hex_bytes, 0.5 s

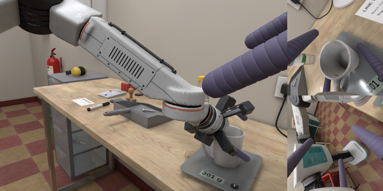R 60 -13 177, -59 57 57, 78 21 59, 116. L 258 273 540, 70 57 44, 22 41 -88, 116. Camera 358, 1 28 96, 100 -3 0

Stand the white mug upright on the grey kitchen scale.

8008008008008008000008D5782413800800800000
